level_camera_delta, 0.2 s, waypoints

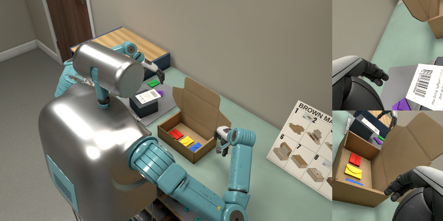R 225 1002 886, -3 99 14, -23 -14 96, 70, tips 15 5 124, 21 89 126, 4 89 125. L -81 1023 1359, 1 100 -1, -100 1 0, 94, tips 15 8 124, 21 -102 125, 4 -101 125. Base. Camera 1146, 0 67 74, 100 0 0

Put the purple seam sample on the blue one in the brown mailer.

R500500500500500500499t500500500i500500500m500500500 L506513519501510499501t500500500i500500500m500500500 B500500500
